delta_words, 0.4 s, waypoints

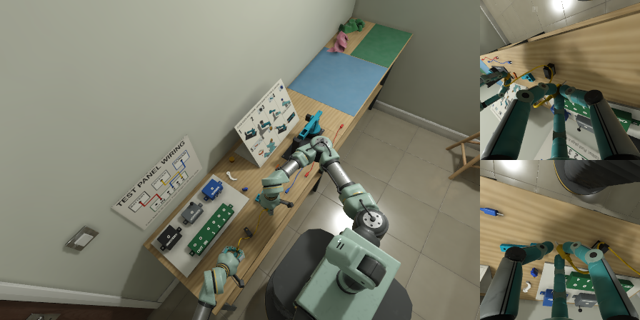R 21 1137 431, -7 100 -1, -79 -6 -61, 17, tips 0 -21 147, 13 6 149, -13 6 149. L -133 1135 230, 23 79 56, -32 61 -73, 7, tips 0 8 146, 11 -8 148, -10 -7 147. Base. Camera 2069, -9 85 52, 99 10 0

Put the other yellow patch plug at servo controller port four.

R left 15 up 14 near 10 tipnear 10 cw 1 tipleft 12 close 16t500500500i495499498m504500499 L left 3 up 12 away 3 tipaway 1 ccw 1 close 7i482504491m518502491 B500500500
